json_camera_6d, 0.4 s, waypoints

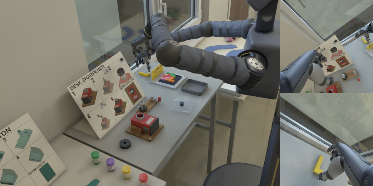R 21 -163 1907, 7 82 56, -75 -33 57, 56, tips 15 -2 124, 15 95 125, 6 44 74, -10 40 66, -21 39 60. L 12 -183 1458, 8 83 55, 88 20 -43, 39, tips 15 -10 125, 15 -83 126, 6 -44 74, -10 -40 66, -21 -40 59. Base. Camera 1832, -8 -83 -55
{"right": {"position": [0.021, -0.163, 1.907], "rotation": [-0.657, 0.462, -0.595, -0.750, -0.330, 0.573], "gripper": 0.056, "thumb": [0.015, -0.002, 0.124], "index": [0.015, 0.095, 0.125], "middle": [0.006, 0.044, 0.074], "ring": [-0.010, 0.040, 0.066], "little": [-0.021, 0.039, 0.060]}, "left": {"position": [0.012, -0.183, 1.458], "rotation": [0.464, -0.524, 0.714, 0.882, 0.196, -0.429], "gripper": 0.039, "thumb": [0.015, -0.010, 0.125], "index": [0.015, -0.083, 0.126], "middle": [0.006, -0.044, 0.074], "ring": [-0.010, -0.040, 0.066], "little": [-0.021, -0.040, 0.059]}, "base": [0.000, 0.000, 0.000]}

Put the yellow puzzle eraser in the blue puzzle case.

{"right": {"position": [0.028, -0.130, 1.925], "rotation": [-0.657, 0.461, -0.596, -0.751, -0.330, 0.572], "gripper": 0.056, "thumb": [0.015, -0.002, 0.124], "index": [0.016, 0.095, 0.125], "middle": [0.006, 0.043, 0.074], "ring": [-0.010, 0.041, 0.066], "little": [-0.021, 0.039, 0.059]}, "left": {"position": [0.012, -0.183, 1.458], "rotation": [0.466, -0.522, 0.714, 0.881, 0.197, -0.431], "gripper": 0.038, "thumb": [0.015, -0.010, 0.125], "index": [0.015, -0.082, 0.126], "middle": [0.006, -0.044, 0.074], "ring": [-0.010, -0.041, 0.065], "little": [-0.021, -0.040, 0.059]}, "base": [0.000, 0.000, 0.000]}
